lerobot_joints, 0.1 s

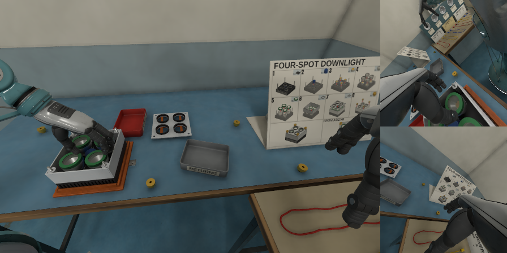R joints 119 28 -62 133 86 -115 99, 399 -93 250, 0 0 -100, 100 0 0, 96, tips 15 -12 123, 21 106 124, 4 106 125. L joints 87 119 -70 129 128 -64 -53, 318 392 123, 0 0 -100, -53 85 0, 59, tips 15 -10 124, 22 -84 125, 4 -84 126. Torso joints 179. Base. Camera 201 39 438, 67 35 -66, 46 -89 0
{"right_j1.pos": 119.2, "right_j2.pos": 28.4, "right_j3.pos": -62.1, "right_j4.pos": 133.1, "right_j5.pos": 86.3, "right_j6.pos": -115.3, "right_j7.pos": 99.0, "right_grip.pos": 100, "right_thumb_x.pos": 15.0, "right_thumb_y.pos": -11.9, "right_thumb_z.pos": 123.1, "right_index_x.pos": 21.2, "right_index_y.pos": 105.6, "right_index_z.pos": 124.3, "right_middle_x.pos": 4.0, "right_middle_y.pos": 106.2, "right_middle_z.pos": 125.3, "left_j1.pos": 87.1, "left_j2.pos": 118.7, "left_j3.pos": -69.7, "left_j4.pos": 129.2, "left_j5.pos": 128.2, "left_j6.pos": -64.1, "left_j7.pos": -53.4, "left_grip.pos": 62, "left_thumb_x.pos": 15.0, "left_thumb_y.pos": -9.7, "left_thumb_z.pos": 124.2, "left_index_x.pos": 21.5, "left_index_y.pos": -84.0, "left_index_z.pos": 125.4, "left_middle_x.pos": 4.3, "left_middle_y.pos": -84.3, "left_middle_z.pos": 125.6, "t1.pos": 178.8, "forward.pos": 0.0, "left.pos": 0.0, "turn_left.pos": 0.0}

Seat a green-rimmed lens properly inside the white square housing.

{"right_j1.pos": 119.2, "right_j2.pos": 28.3, "right_j3.pos": -62.1, "right_j4.pos": 133.1, "right_j5.pos": 86.3, "right_j6.pos": -115.4, "right_j7.pos": 99.1, "right_grip.pos": 100, "right_thumb_x.pos": 15.0, "right_thumb_y.pos": -11.9, "right_thumb_z.pos": 123.1, "right_index_x.pos": 21.2, "right_index_y.pos": 105.6, "right_index_z.pos": 124.3, "right_middle_x.pos": 4.0, "right_middle_y.pos": 106.1, "right_middle_z.pos": 125.3, "left_j1.pos": 87.0, "left_j2.pos": 119.1, "left_j3.pos": -70.9, "left_j4.pos": 129.3, "left_j5.pos": 128.0, "left_j6.pos": -63.4, "left_j7.pos": -54.4, "left_grip.pos": 53, "left_thumb_x.pos": 15.0, "left_thumb_y.pos": -16.7, "left_thumb_z.pos": 124.2, "left_index_x.pos": 21.5, "left_index_y.pos": -78.0, "left_index_z.pos": 125.4, "left_middle_x.pos": 4.3, "left_middle_y.pos": -78.3, "left_middle_z.pos": 125.6, "t1.pos": 178.8, "forward.pos": -0.1, "left.pos": 0.2, "turn_left.pos": 0.0}
